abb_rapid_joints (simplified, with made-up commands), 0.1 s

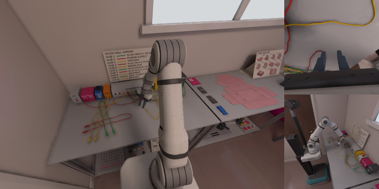R joints 5 31 112 19 52 -144, 506 22 101, -20 28 -94, -81 -59 0, 28. Torso joints 572. Base. Camera 3 132 727, 70 -16 -70, -22 -97 0
MoveAbsJ [4.6,31.2,111.9,19.2,51.8,-144.4], v10, fine, tool0;
g_MoveTo 27.8;
Set_torso [571.8];
Set_base [0.0,0.0,0.0];

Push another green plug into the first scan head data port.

MoveAbsJ [-2.4,30.6,113.8,16.7,52.4,-150.2], v400, fine, tool0;
